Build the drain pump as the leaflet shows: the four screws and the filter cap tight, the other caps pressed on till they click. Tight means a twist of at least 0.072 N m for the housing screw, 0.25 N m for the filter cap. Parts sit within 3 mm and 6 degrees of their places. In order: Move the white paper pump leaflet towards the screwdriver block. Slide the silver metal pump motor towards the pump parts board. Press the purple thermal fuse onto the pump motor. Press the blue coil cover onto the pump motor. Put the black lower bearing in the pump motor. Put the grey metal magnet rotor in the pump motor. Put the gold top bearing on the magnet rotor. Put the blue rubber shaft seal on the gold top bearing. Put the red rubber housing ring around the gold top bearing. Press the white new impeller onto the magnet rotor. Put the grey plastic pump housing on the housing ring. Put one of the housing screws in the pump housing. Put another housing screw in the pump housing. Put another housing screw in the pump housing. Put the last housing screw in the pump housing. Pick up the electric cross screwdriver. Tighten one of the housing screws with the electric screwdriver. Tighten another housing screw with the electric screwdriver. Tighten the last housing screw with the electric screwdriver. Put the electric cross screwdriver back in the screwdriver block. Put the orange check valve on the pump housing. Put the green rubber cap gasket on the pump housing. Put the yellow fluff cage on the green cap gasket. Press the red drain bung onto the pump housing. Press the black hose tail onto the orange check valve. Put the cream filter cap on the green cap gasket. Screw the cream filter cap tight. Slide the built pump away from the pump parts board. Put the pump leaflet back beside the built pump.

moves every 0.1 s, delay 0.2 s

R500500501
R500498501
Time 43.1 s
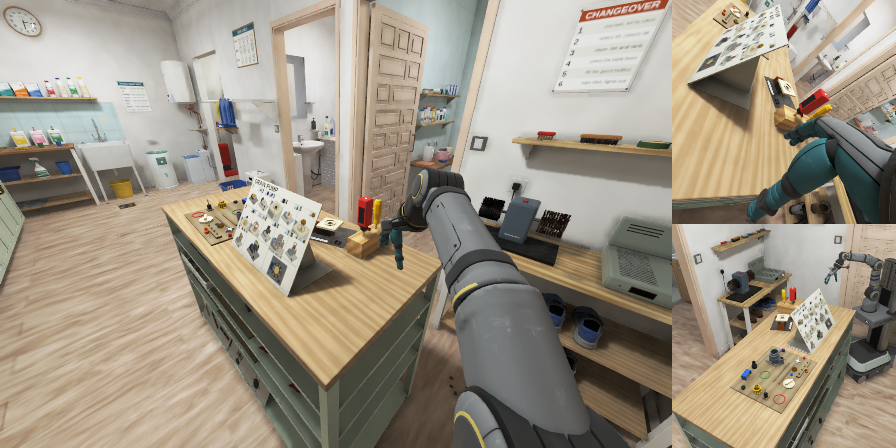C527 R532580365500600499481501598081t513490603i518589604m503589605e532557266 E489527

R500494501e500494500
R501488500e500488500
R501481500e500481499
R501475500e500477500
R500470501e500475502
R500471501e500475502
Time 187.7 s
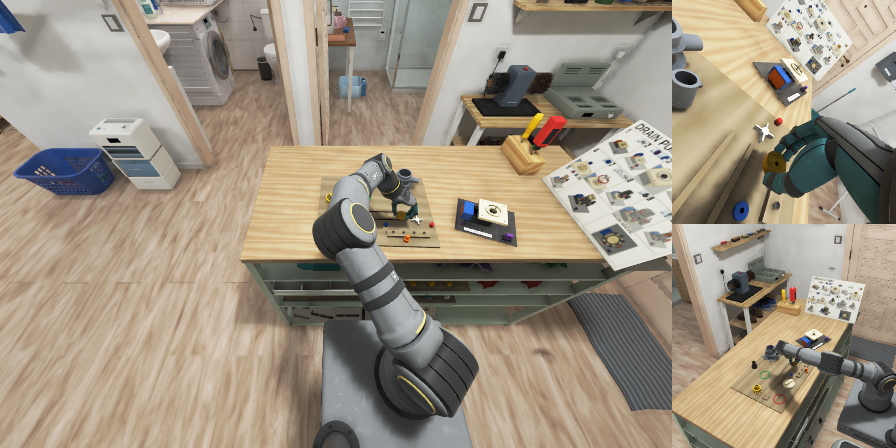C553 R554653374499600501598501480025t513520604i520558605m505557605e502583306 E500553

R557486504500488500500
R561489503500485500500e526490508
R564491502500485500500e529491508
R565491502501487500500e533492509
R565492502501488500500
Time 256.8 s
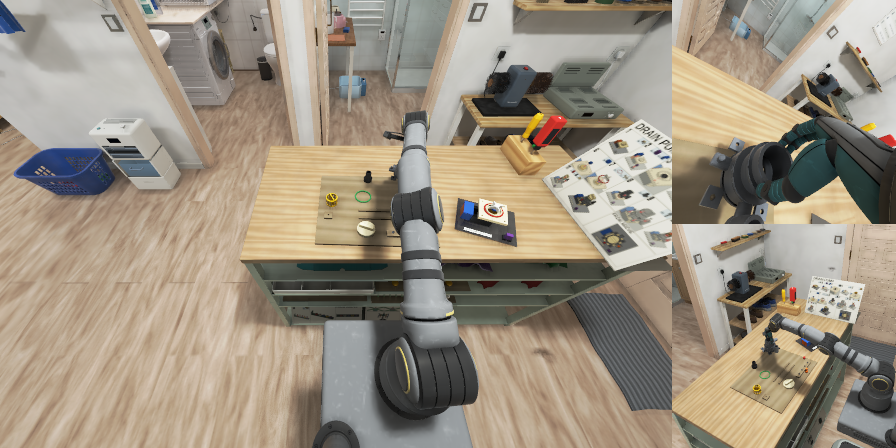C553 R564634422498600500555501584047t514508605i520566605m505568606e537589321 E500553

hold
Rt501529494
hold
B500499500
B498493500
B496482500
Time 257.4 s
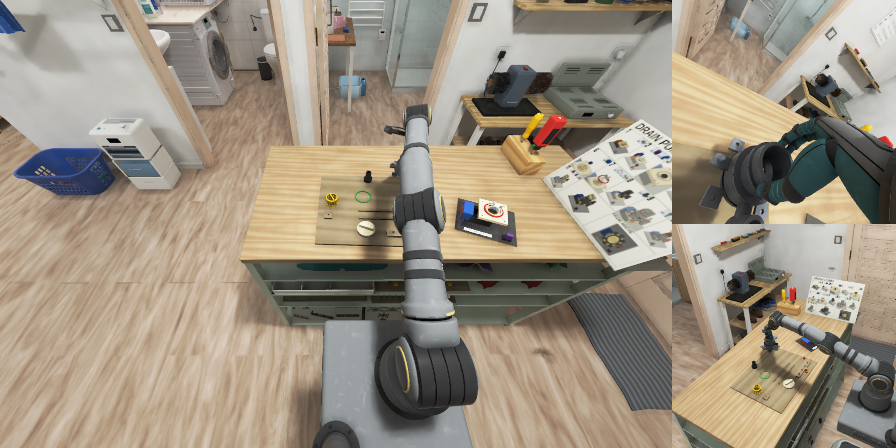C553 R564631422498600499555501584047t513507605i520566605m505568606e538589321 E500553

B493469500
B490458500
B487449500
B486442501
B486439501
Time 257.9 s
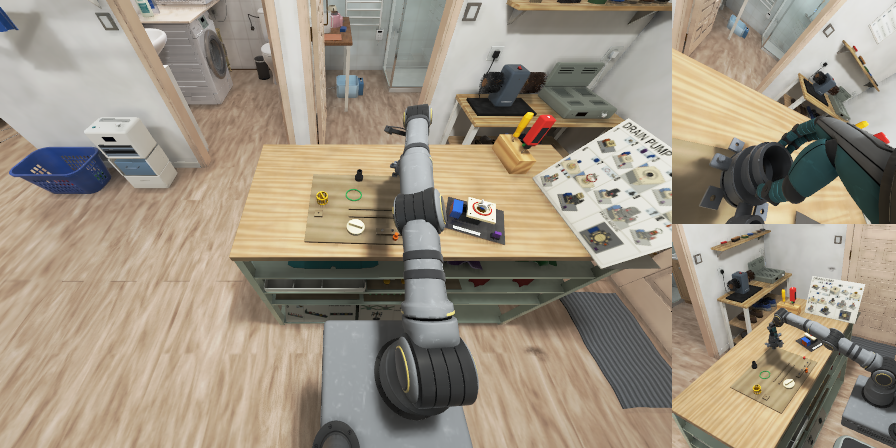C553 R564631422498600499555501584047t513507605i520566605m505568606e539589321 E500553

B486439500
B486441500
B487447500
B489455500
B492465500
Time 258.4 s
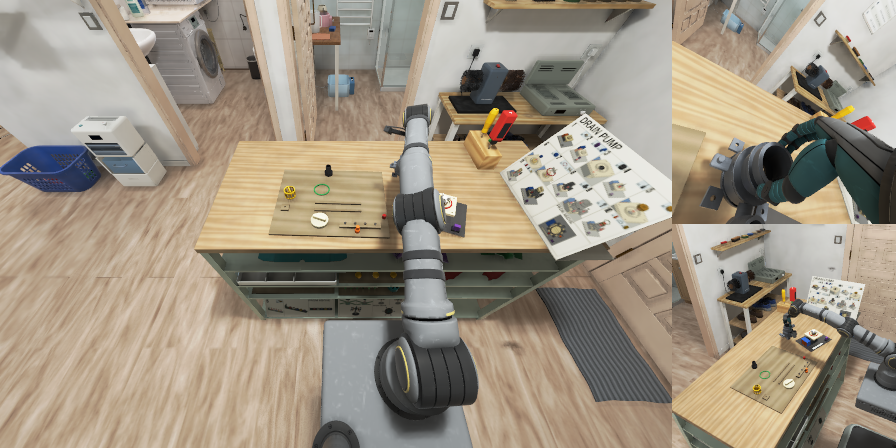C553 R564631422498600499555501584047t513507605i520566605m505568606e538589321 E500553

R498499500 B495478500
B498491500
hold
R498499500
hold
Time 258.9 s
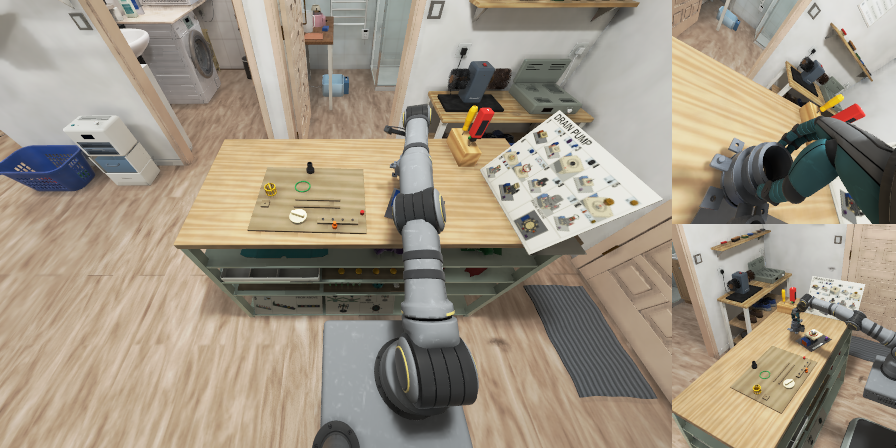C553 R563631422498600499555502584047t513507605i520566605m505568606e537589322 E500553

hold
R503491492t501530494
R505485485500499500500
R505484481500492500500
R505490484500485500500
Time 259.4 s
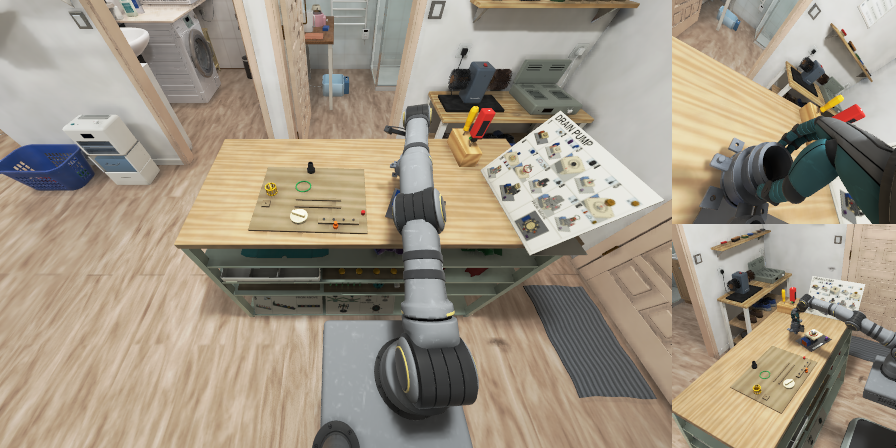C553 R564630421498600499555501584047t513507605i520566605m505568606e538588321 E500553

R504495488500480500500
R504497491500478500500
R503498491500477500500
R503498491500477500500
R504497490500478500500
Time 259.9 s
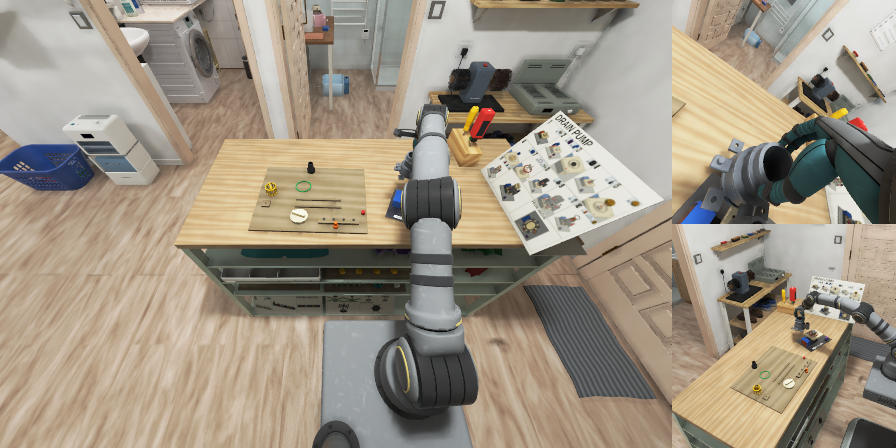C553 R566626415499600499536501593047t512508605i520566605m505569606e539575314 E500553

R504497489500478500500
R504498488500478500500
R505499486500477500500
R505499485501477500500
R506499485501478500500
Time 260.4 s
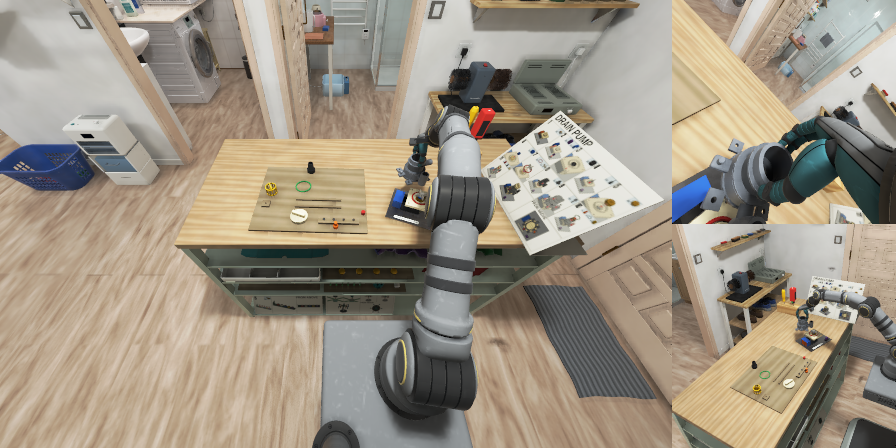C553 R567626411500600499502501600047t512508605i520566605m505569606e547570310 E500553

R505499486501478500500
R505500487500478500500
R505500488500477500500
R504501488500477500500
R504501489500478500500
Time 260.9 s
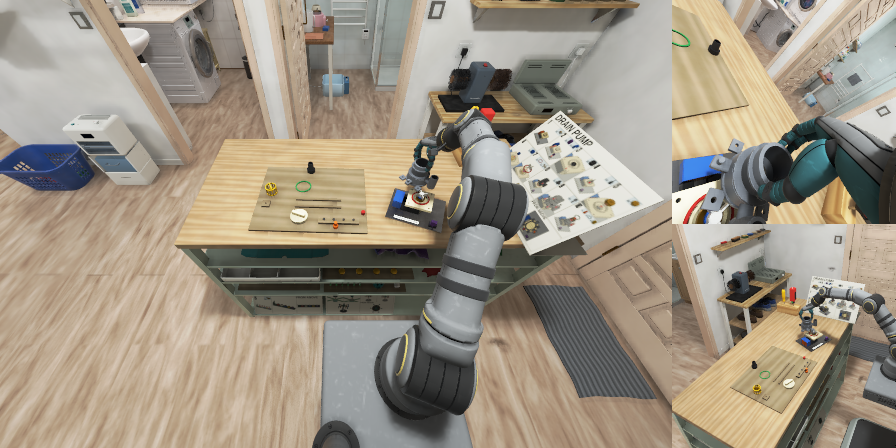C553 R570625405500600500467500595047t512508605i520566605m505569606e555569307 E500553

R503501490500478500500
R503502492500478499500t504530494m500483494
R504503491500478499500
R505508487500482500500
R507514483500487500500
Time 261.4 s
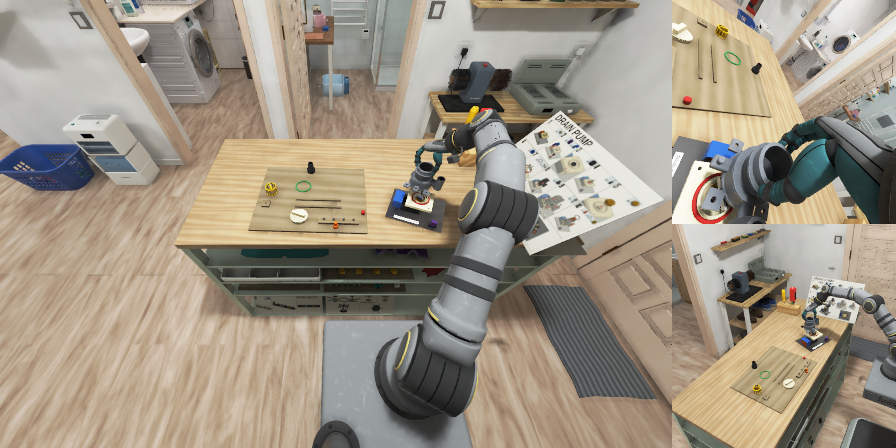C553 R571626401501600501437500578047t512508605i520566605m505569606e561574308 E500553

R505520484500493500500
R503522488
R501516493
R501508497
hold
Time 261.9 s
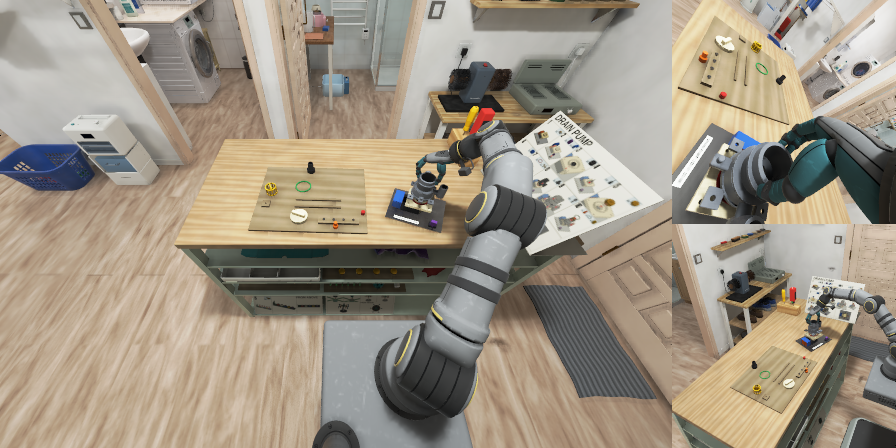C553 R573633395501600501424500564047t513507605i520566605m506568606e564575307 E500553

hold
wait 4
R499499500
hold
hold
hold
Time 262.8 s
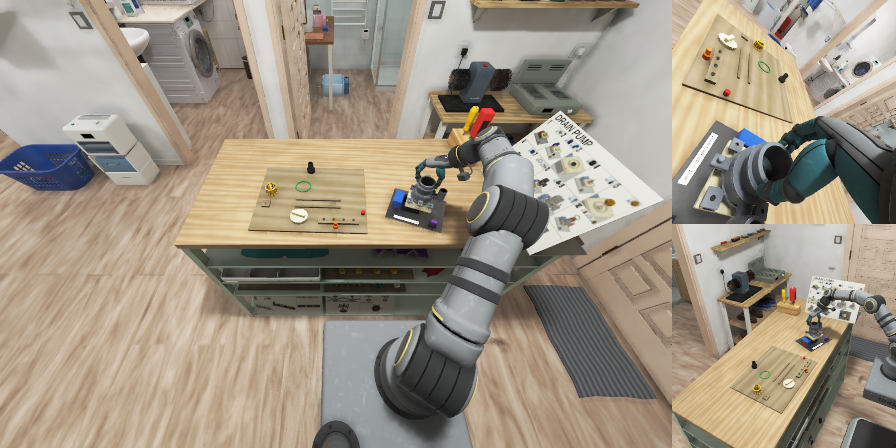C553 R573635394501600501424500565047t513507605i520566605m506568606e565575307 E500553

hold
R500501500
R501503500
R501504500500501500500
R501504500
hold
R500501500
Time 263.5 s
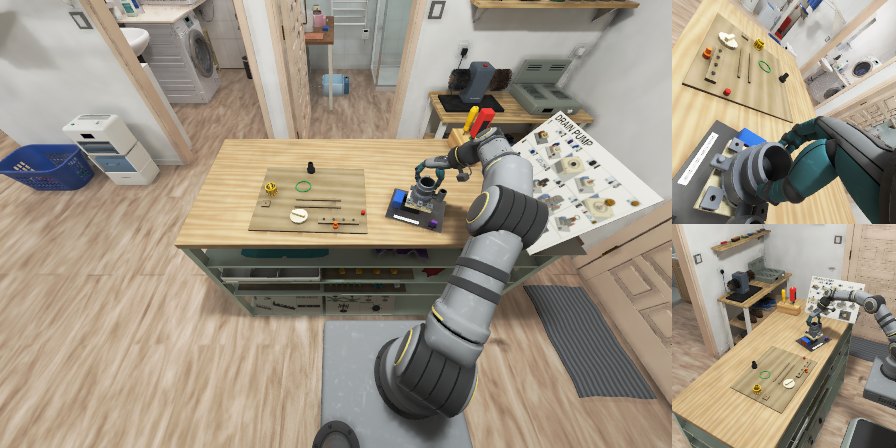C553 R573636394501600501424500565047t513507605i520566605m506568606e565575307 E500553

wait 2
R500502501499500499500
R500503501t501530494
R500504501
R500504500500501499500
hold
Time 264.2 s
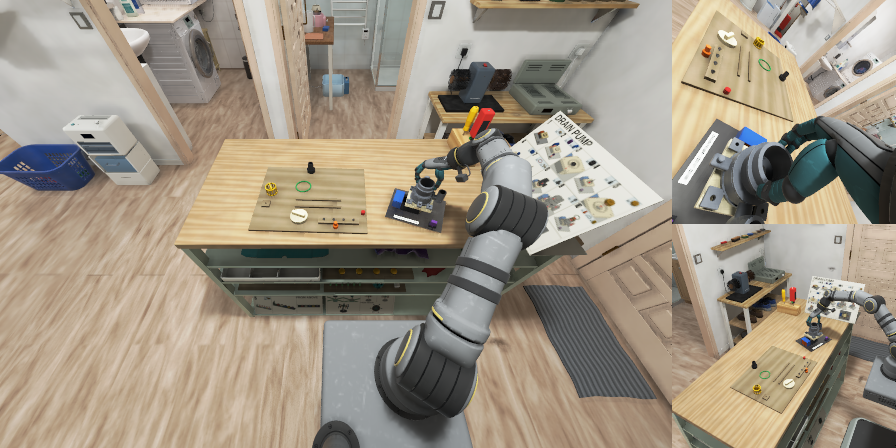C553 R573637394502600501424501565047t513507605i520566605m506568605e565575307 E500553

hold
hold
R500499500
R500498500
R500497500
hold
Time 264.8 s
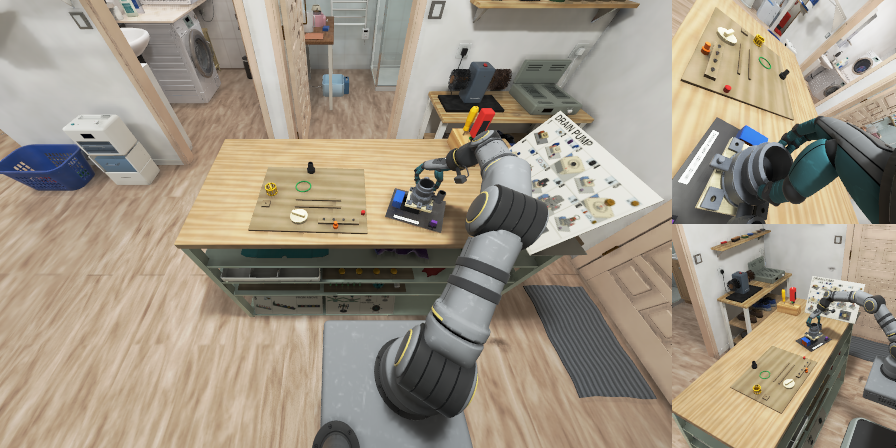C553 R573638394502600501425501566047t512507605i520566605m506569605e565575307 E500553

R500500499
hold
R501502500t504530494
hold
hold
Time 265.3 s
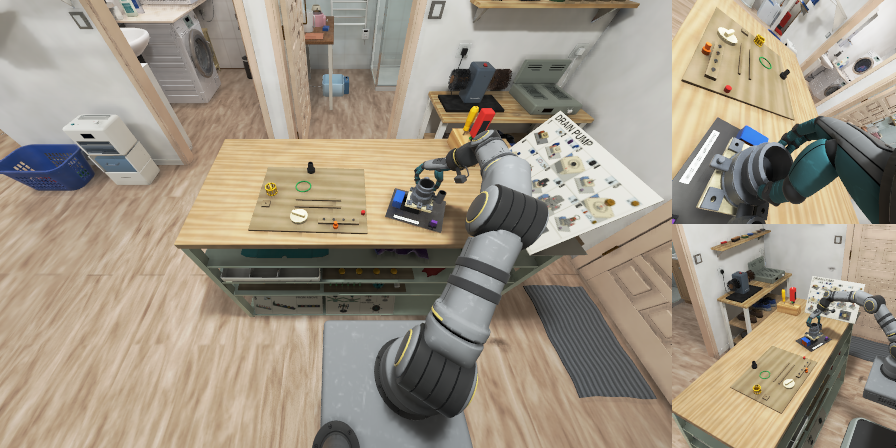C553 R573638394503600501425501566047t512507605i520566605m506569605e564575307 E500553

R500500500
hold
Rt502523497i499490499m499487497
Rt501508500i500496500m500495499
Rt500499500i500501500m500501500
Rt500499500i500501500m500502500
Rt500499500i500502500m500503500
Rt500498500i500502500m500503500
Rt500495500i500507500m500505500
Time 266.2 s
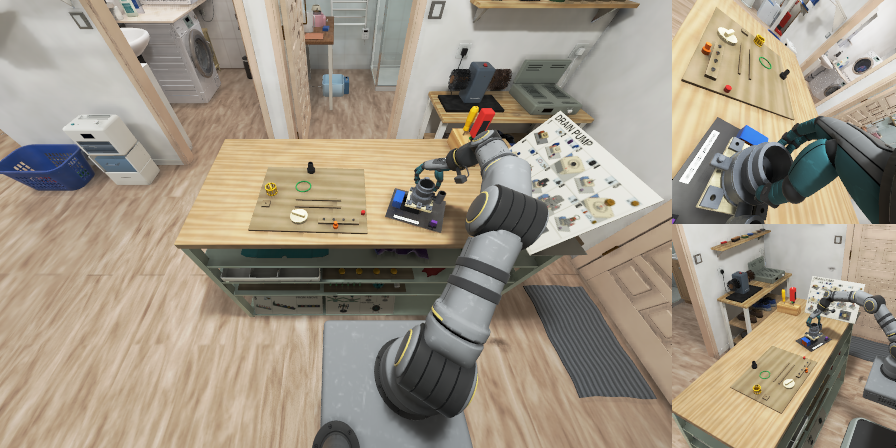C553 R573638394502600501425501566052t513505605i520568605m506570605e565575307 E500553

Rt500495500i500510500m500506500
R500500500t500498500i500507500
hold
R500499500t500501500
R500494500t500501500
R501489499
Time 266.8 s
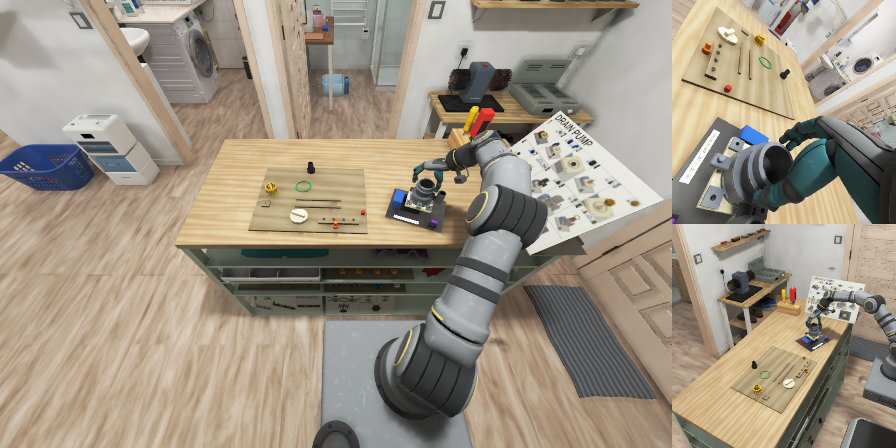C553 R573638394503600501425502566064t513501605i520577606m506577605e565575307 E500553

R500482499i500499500
R500479499
R500484500
R500492500
hold
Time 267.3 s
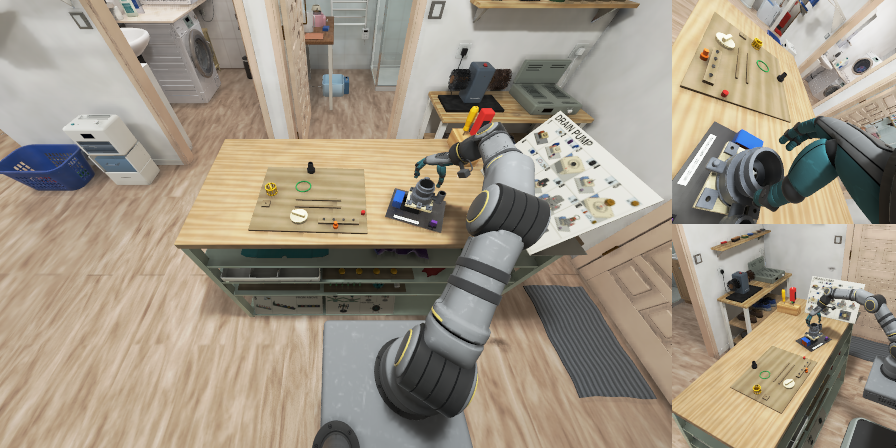C553 R573633394503600501425502566063t513501605i520577606m506577605e564573306 E500553

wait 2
Rt500499500i499502500m499495499
Rt500496500i497506500m498481492
Rt500491499i495510499m499464475
Rt500490499i495509499m500468463
Ri495506499
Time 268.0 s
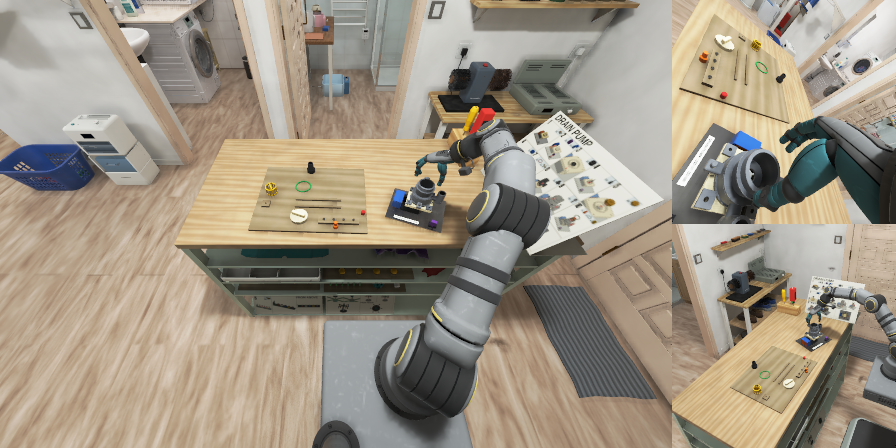C553 R573631394503600501425502566062t513500605i519579606m505569603e564573306 E500553

Rt500496499m501495485
Rm501498494
Rm500499495
Rm500500497
hold
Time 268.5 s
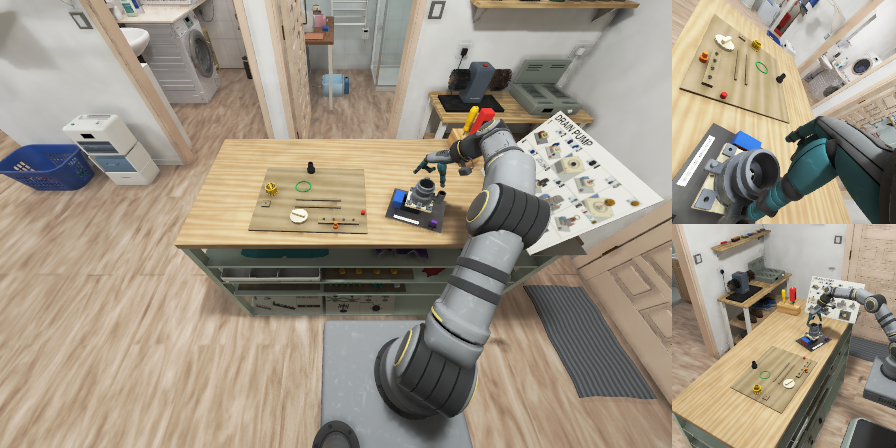C553 R573631394503600501425502566060t513490603i513587604m505537566e564573306 E500553

R496498499t500509501i500495501
R488494497t500515502i500489501
R476493495501502500500t500515501i500488500
R465497493501506499500t500512500
R458502492502510498500t500510499i500493499
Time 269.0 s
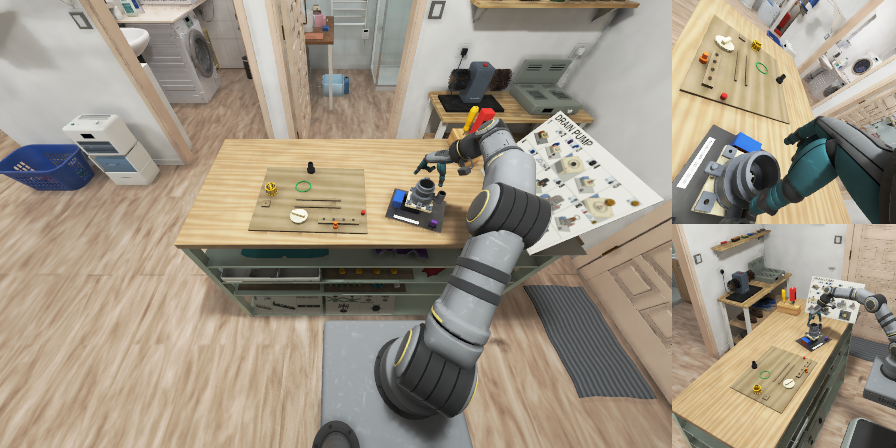C553 R572630394503600501425502566049t513497605i513581606m505537563e563572305 E500553

R457506491502515497500t500512500i500489500
R456508490503518496500t500512500i500488500
R452511488503518496500t500510500i500488500
R447513487503518496500t500509500i500489500
R444514487503517497500t500501499i500497499
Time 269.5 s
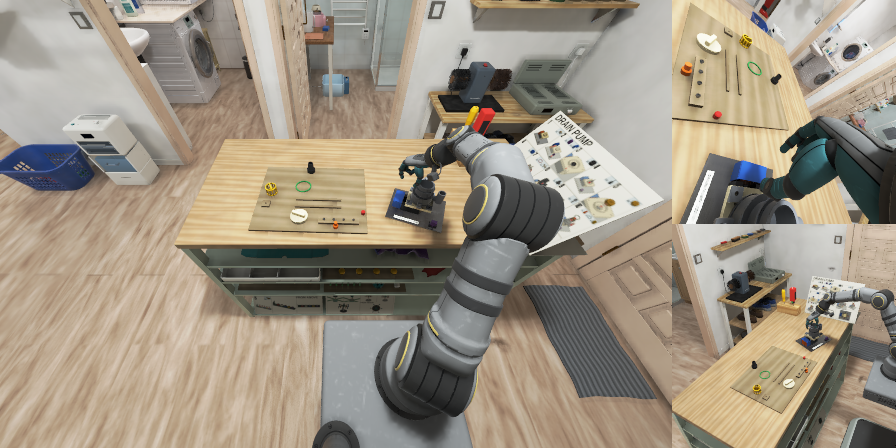C553 R555631390506600503437502578022t513516605i513564605m505537563e553560297 E500553

R444515488503517497500t501511497i502488497m500500498
R443517488503516497500t500503500i500497500m500500499
R442518489503516497500
R442517489503516497500t500501500i499500500
R444515489503517497500t500498500i500501500m500500501e439507491
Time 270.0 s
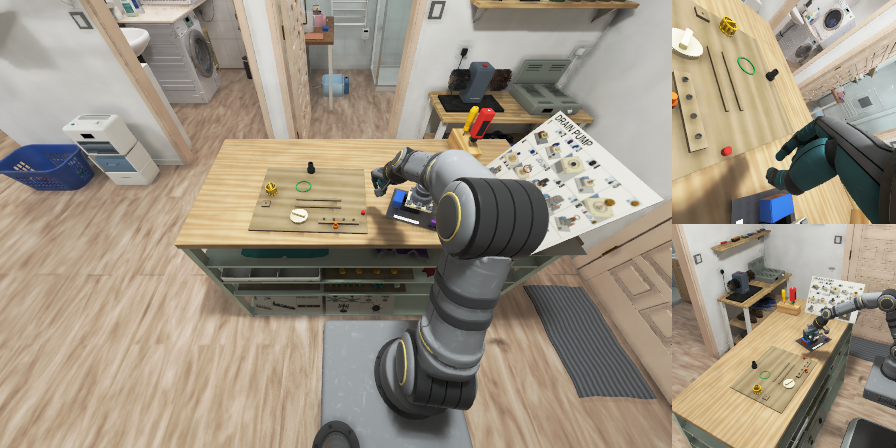C553 R531638384513599505460501592004t513527603i514550604m505537561e539553290 E500553

R447514490503518496500t500504499i501496499e433513488
R451513491504519496500t501512496i502488496m500500498
R457511493504520495500t502520493i503481492
R460510494504517496500t500495502i499506502m500500501
R463512493503511497500t499491503m500500502
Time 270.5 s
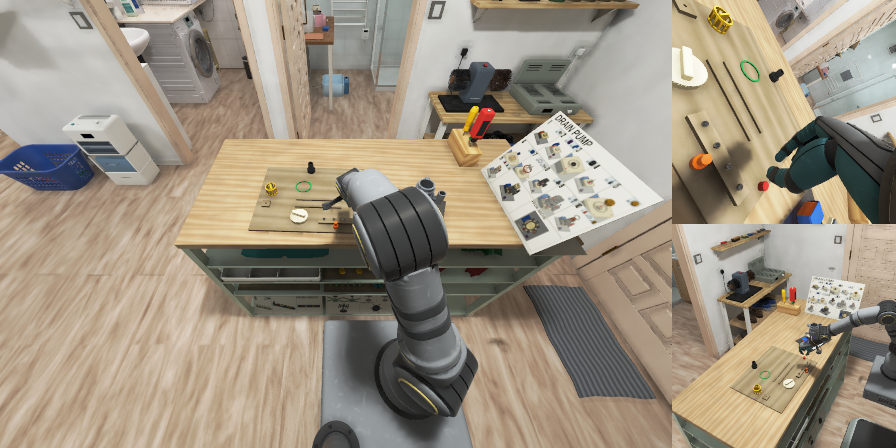C553 R507646379519598504486499599000t513530603i514547603m505537562e513557286 E500553

R466516493502505499500
R473519493
R482517496
R491511498
hold
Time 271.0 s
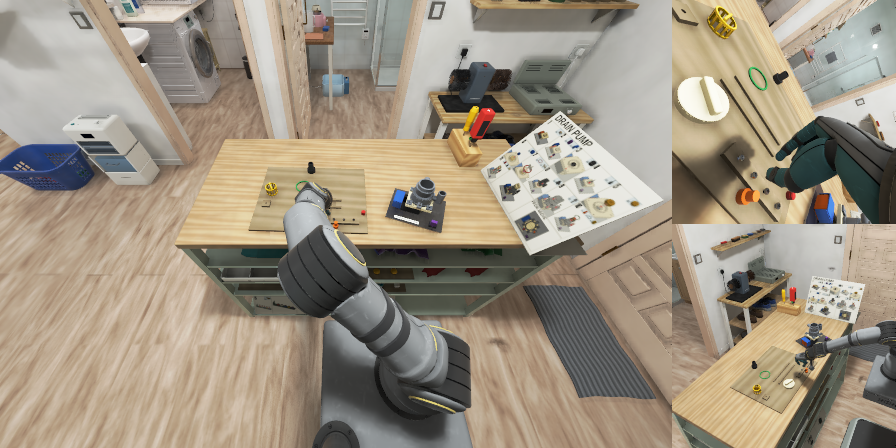C553 R491652376524597505501495600006t513526604i513552605m505537562e494568280 E500553

hold
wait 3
R502499500
hold
hold
hold
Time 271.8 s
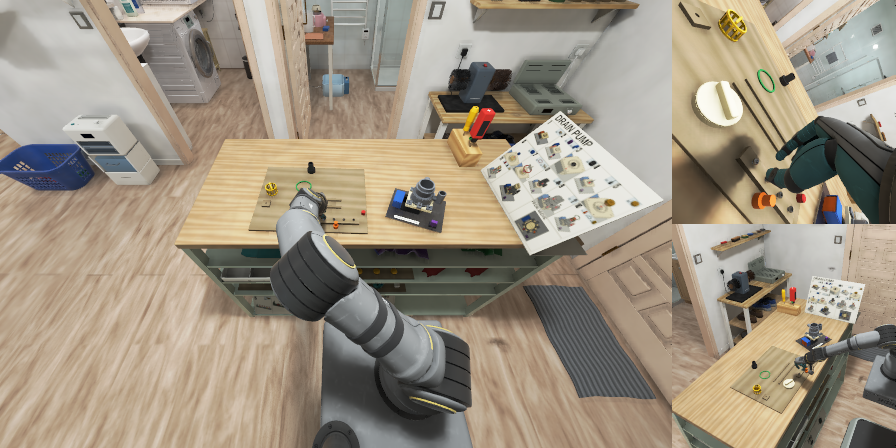C553 R489654375524597505501495600006t513526604i513552605m505537562e492570280 E500553

R500507501
R498515501
R498519500
R499519500
R500516500
R501513500
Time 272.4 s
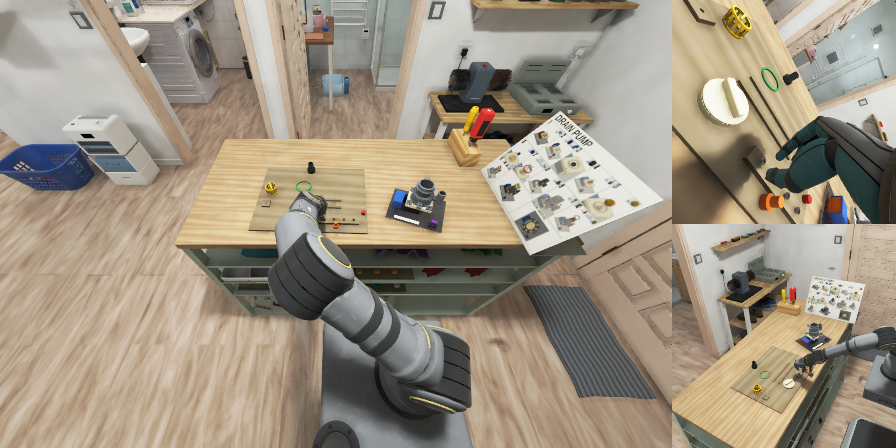C553 R488658375524597505501495600006t513526604i513552605m505537562e491572281 E500553

R502508500
R502505500
hold
hold
R500503503
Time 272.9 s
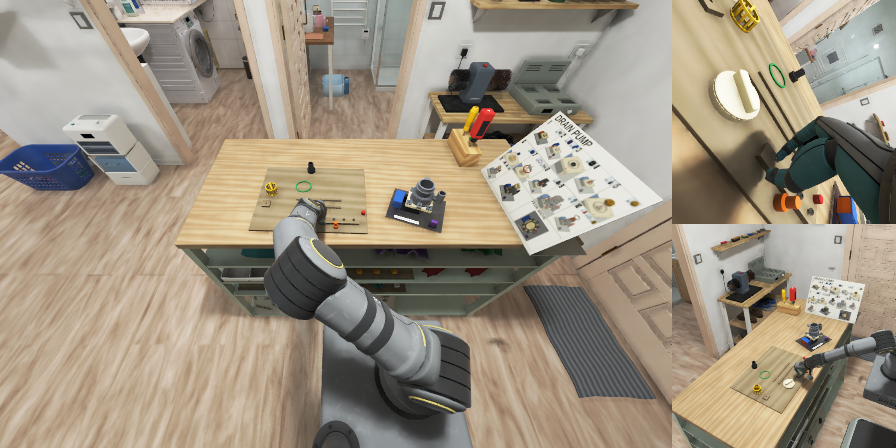C553 R488663376524597505501494600007t513526604i513553605m505537562e489575282 E500553

R500504506
R500504506
Ri499502501
hold
hold
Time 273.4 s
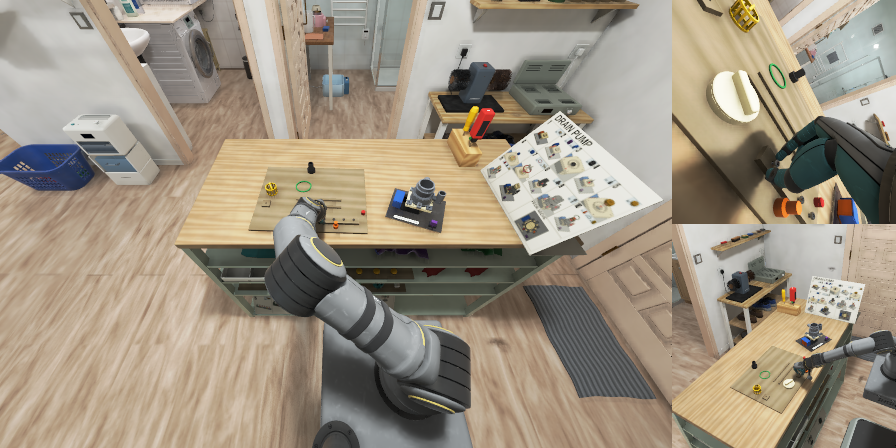C553 R488664377524597505501494600006t513526604i513551605m505537562e489576283 E500553

hold
Rt500505500i501496500
Ri501495500
Rt500505500i501495500
Rt500505500i501494500
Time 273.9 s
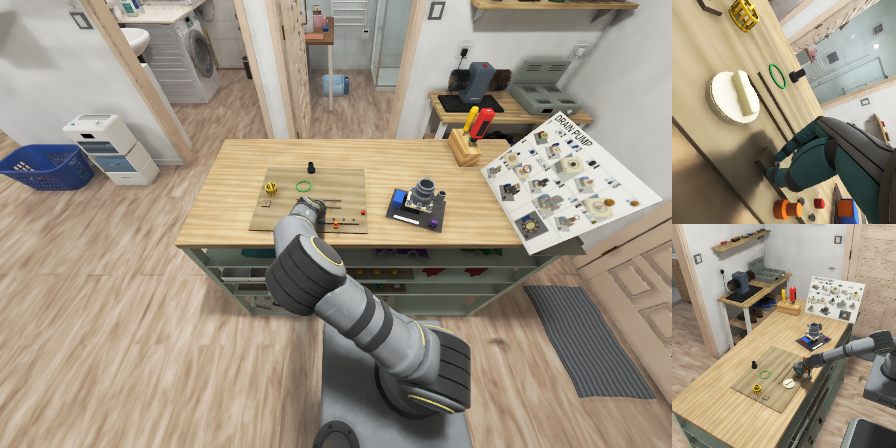C553 R487664377524597505501494600005t513527604i513550605m505537562e488576284 E500553

Rt500501500i501496499
Rt500502499i501496498m500500499
Ri501496498m500500498
hold
Ri500498498m500500498
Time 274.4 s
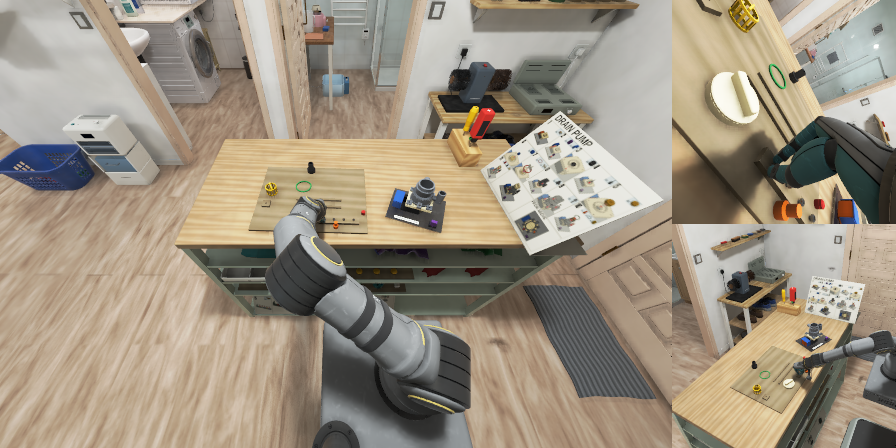C553 R487664377524597505501494600000t513530605i514546606m505537562e489576284 E500553

hold
Rt501505499i501497498
Rt501505499i501494499m500500499
Rt500505499
R501502500
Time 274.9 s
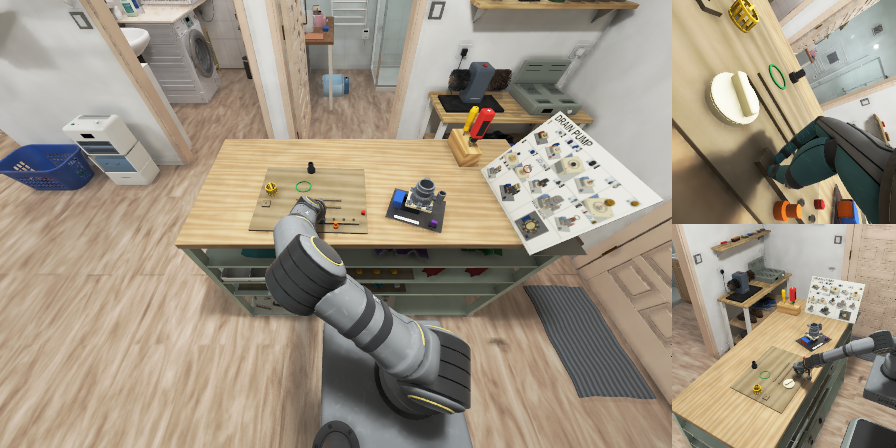C553 R487664377523597505501494600000t513530604i513548606m505537560e489576284 E500553

R501501500
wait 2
R501500500
R501499500
R501497500
R502494501
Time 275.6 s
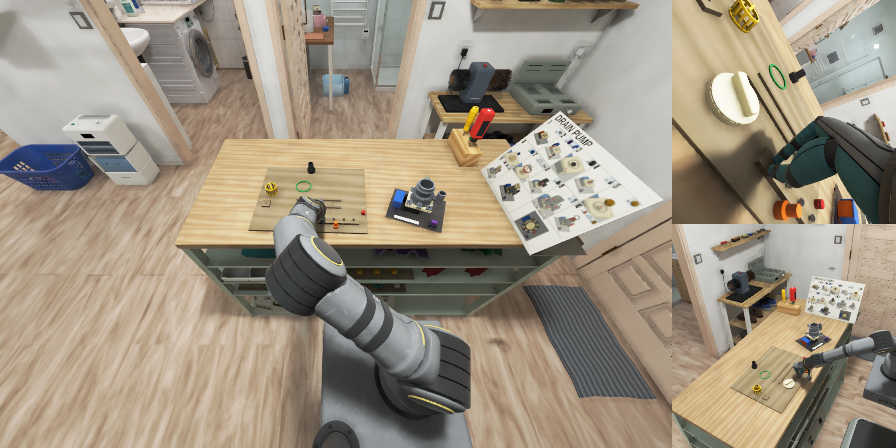C553 R487663377524597505501494600000t513531605i513547606m505537559e489576284 E500553

R502492501
R503490501
R502487500
R501484500
R500481500
